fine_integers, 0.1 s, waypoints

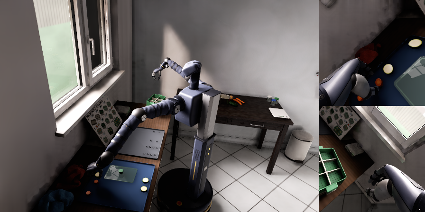R 706 -284 290, 0 0 -100, 61 79 0, 14, tips 15 32 125, 21 61 125, 4 61 126, -12 62 122, -28 63 109. L 149 839 61, 0 0 -100, -91 -41 0, 23, tips 15 -20 124, 16 -73 125, 6 -43 75, -10 -40 66, -21 -39 59. Base. Camera -829 1375 1119, 59 -67 -45, -73 -68 5
70605,-28443,28994,10199,29698,40,1363,1518,3243,12452,2102,6093,12483,404,6118,12552,-1246,6151,12183,-2757,6321,10947,14924,83880,6118,26308,-17117,-33,2257,1520,-2036,12446,1552,-7251,12534,602,-4335,7462,-1028,-3983,6573,-2114,-3932,5927,0,0,0

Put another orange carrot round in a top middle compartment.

70592,-28474,29042,10323,29645,20,1331,1509,3283,12404,2101,6061,12578,403,6139,12552,-1248,6146,12186,-2751,6318,10949,14904,84034,3168,26290,-17177,22,2285,1531,-2002,12451,1539,-7272,12536,594,-4336,7473,-1033,-3985,6536,-2141,-3860,5879,-24,0,14
